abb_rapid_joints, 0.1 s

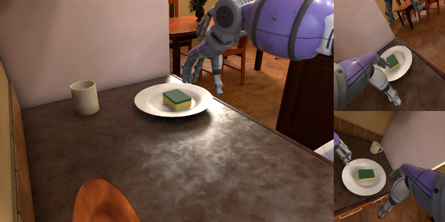R joints 140 18 -86 109 -103 94 -90, 470 40 209, 0 0 -100, 100 0 0, 96, tips 15 -12 123, 21 106 124, 4 106 125, -13 107 122. L joints -33 104 69 111 107 -58 -13, 480 267 135, 0 0 -100, -70 71 0, 96, tips 15 12 123, 21 -105 124, 4 -106 125, -13 -107 121. Torso joints 417. Camera 410 897 398, 24 -85 -48, -97 -26 -3
T_ROB_R: MoveAbsJ [139.6,18.3,-86.3,109.1,-103.5,93.6,-90.0], vmax, fine, tool0;
T_ROB_R: g_MoveTo 96.0;
T_ROB_R: Set_thumb [14.9,-12.0,123.1];
T_ROB_R: Set_index [21.1,105.6,124.2];
T_ROB_R: Set_middle [3.9,106.3,125.3];
T_ROB_R: Set_ring [-12.5,106.7,121.6];
T_ROB_L: MoveAbsJ [-33.1,104.3,68.8,110.6,107.5,-58.4,-13.4], vmax, fine, tool0;
T_ROB_L: g_MoveTo 96.0;
T_ROB_L: Set_thumb [15.0,12.0,122.7];
T_ROB_L: Set_index [21.2,-105.4,123.9];
T_ROB_L: Set_middle [3.7,-106.4,125.4];
T_ROB_L: Set_ring [-12.7,-106.7,121.5];
Set_torso [417.1];

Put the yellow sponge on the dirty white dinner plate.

Stop;
